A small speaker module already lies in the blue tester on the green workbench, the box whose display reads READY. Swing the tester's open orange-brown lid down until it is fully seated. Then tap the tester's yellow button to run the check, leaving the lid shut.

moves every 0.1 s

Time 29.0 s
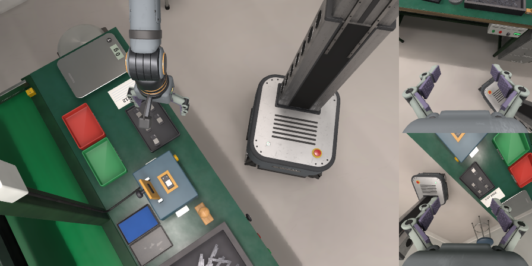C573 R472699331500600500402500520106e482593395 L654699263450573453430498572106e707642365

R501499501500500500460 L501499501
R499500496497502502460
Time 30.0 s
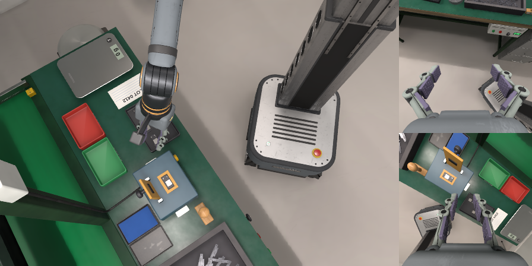C573 R465705309479593471411493544035e494622401 L654699263450573454430498572106e707642365

R487509457480515512500
R486509458481514512500
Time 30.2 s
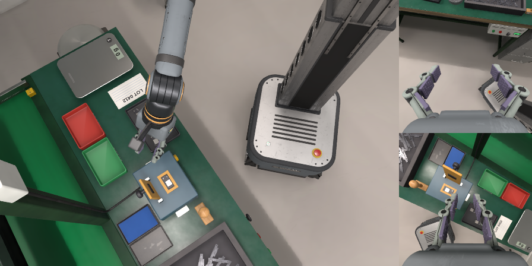C573 R463707302470588464415493552035e499630399 L654699263450573454430498572106e707642365

R487510459481514512500
R487510459481514512500
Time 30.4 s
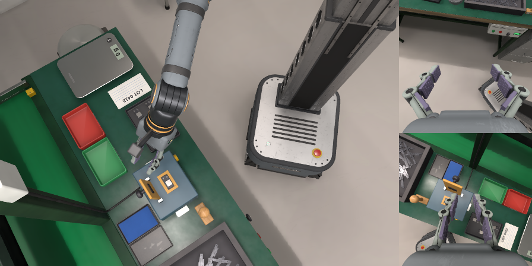C573 R460709296462582458420493559035e504637395 L654699263450573454430498572106e707642365

R487511459480515512500
R488511461481514512500
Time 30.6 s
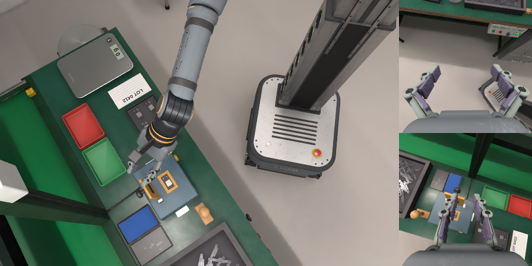C573 R459710291456577454424495564035e510643390 L654699263450573454430498572106e707642365

R489511464483513511500
R492509470486510509500
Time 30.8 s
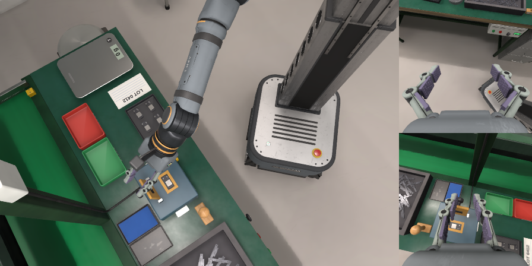C573 R456713283446568450430497572035e515647384 L654699263450573454430498572106e707642365

R495507477489508507500
R498505485492505505500
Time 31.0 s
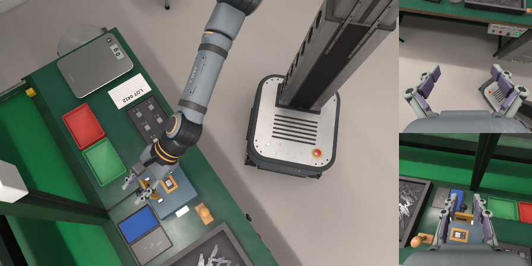C573 R455714280442564449433499574035e519649379 L654699263450573454430498572106e707642365

hold
hold
